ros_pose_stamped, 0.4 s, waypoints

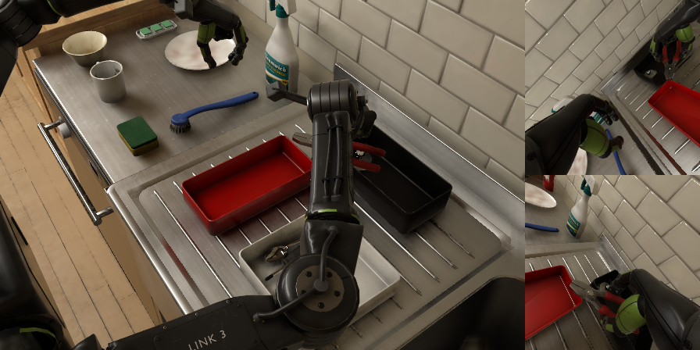R 644 6 1023, 4 5 -100, 87 49 6, 42, tips 15 19 124, 24 75 125, 7 77 125, -10 42 56, -22 42 51. L 558 262 1104, -1 0 -100, -98 20 1, 28, tips 16 -25 124, 24 -68 125, 6 -68 125, -10 -40 66, -21 -39 60. Camera 143 -501 1688, 38 57 -73, 83 -56 -2
right_pose: {position: {x: 0.6437, y: 0.0056, z: 1.0229}, orientation: {x: 0.503, y: 0.864, z: 0.031, w: 0.006}}
right_gripper: {position: 0.0424}
right_thumb: {thumb_x: 0.0155, thumb_y: 0.0186, thumb_z: 0.1240}
right_index: {index_x: 0.0240, index_y: 0.0747, index_z: 0.1252}
right_middle: {middle_x: 0.0067, middle_y: 0.0774, middle_z: 0.1247}
right_ring: {ring_x: -0.0103, ring_y: 0.0423, ring_z: 0.0558}
right_little: {little_x: -0.0219, little_y: 0.0417, little_z: 0.0508}
left_pose: {position: {x: 0.5577, y: 0.2620, z: 1.1041}, orientation: {x: 0.632, y: -0.775, z: -0.005, w: 0.005}}
left_gripper: {position: 0.0280}
left_thumb: {thumb_x: 0.0155, thumb_y: -0.0252, thumb_z: 0.1244}
left_index: {index_x: 0.0241, index_y: -0.0682, index_z: 0.1253}
left_middle: {middle_x: 0.0060, middle_y: -0.0682, middle_z: 0.1251}
left_ring: {ring_x: -0.0097, ring_y: -0.0401, ring_z: 0.0659}
left_little: {little_x: -0.0213, little_y: -0.0395, little_z: 0.0597}

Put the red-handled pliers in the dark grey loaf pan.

right_pose: {position: {x: 0.6954, y: -0.0283, z: 1.0241}, orientation: {x: 0.685, y: 0.728, z: 0.032, w: 0.017}}
right_gripper: {position: 0.0278}
right_thumb: {thumb_x: 0.0179, thumb_y: 0.0455, thumb_z: 0.1169}
right_index: {index_x: 0.0225, index_y: 0.0613, index_z: 0.1231}
right_middle: {middle_x: 0.0062, middle_y: 0.0654, middle_z: 0.1215}
right_ring: {ring_x: -0.0105, ring_y: 0.0425, ring_z: 0.0556}
right_little: {little_x: -0.0215, little_y: 0.0417, little_z: 0.0507}
left_pose: {position: {x: 0.5575, y: 0.2620, z: 1.1041}, orientation: {x: 0.632, y: -0.775, z: -0.005, w: 0.004}}
left_gripper: {position: 0.0279}
left_thumb: {thumb_x: 0.0154, thumb_y: -0.0253, thumb_z: 0.1244}
left_middle: {middle_x: 0.0062, middle_y: -0.0684, middle_z: 0.1256}
left_ring: {ring_x: -0.0098, ring_y: -0.0400, ring_z: 0.0658}
left_little: {little_x: -0.0211, little_y: -0.0395, little_z: 0.0598}
